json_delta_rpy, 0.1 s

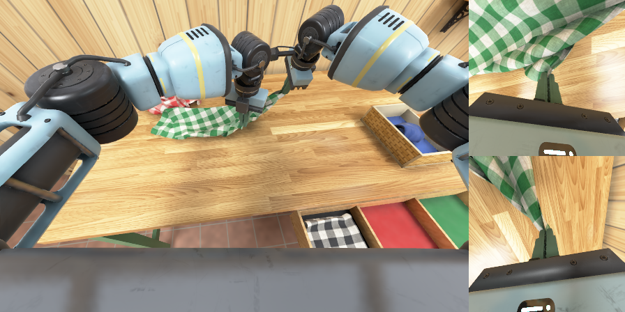R 716 -182 927, 38 5 -92, 92 11 38, 2. L 596 -31 883, 5 1 -100, -34 -94 -3, 2. Base. Head 0 55. Camera 204 0 1246, 57 0 -82, 0 -100 0

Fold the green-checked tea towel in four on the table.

{"right": {"position": {"x": -4.9, "y": 0.7, "z": 7.2}, "rotation": {"roll": -0.2, "pitch": -0.3, "yaw": -0.2}, "grip": 0.00}, "left": {"position": {"x": -0.7, "y": 8.1, "z": 9.2}, "rotation": {"roll": 0.5, "pitch": -1.0, "yaw": -3.3}, "grip": 0.00}}
